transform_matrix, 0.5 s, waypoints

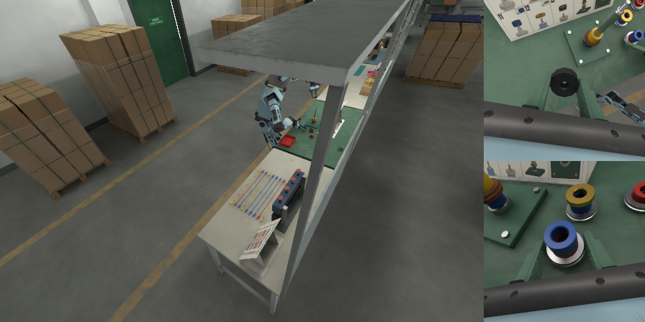R 403 -183 848, 82 19 -54, 22 -97 0, 55. L 461 156 1084, 31 -38 -87, -77 -64 0, 38. Base. Camera 442 -2267 2272, -28 67 -69, 94 32 -7
right matrix: 0.529 0.222 0.819 0.403 0.117 -0.975 0.189 -0.183 0.841 -0.004 -0.542 0.848; gripper: 0.055
left matrix: 0.558 -0.771 0.306 0.461 -0.673 -0.637 -0.376 0.156 0.485 0.004 -0.875 1.084; gripper: 0.038
base: 0.000 0.000 0.000

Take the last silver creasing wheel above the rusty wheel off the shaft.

right matrix: 0.528 0.222 0.820 0.403 0.118 -0.975 0.189 -0.184 0.841 -0.003 -0.541 0.843; gripper: 0.045
left matrix: 0.559 -0.771 0.306 0.460 -0.673 -0.637 -0.376 0.156 0.485 0.005 -0.875 1.084; gripper: 0.033
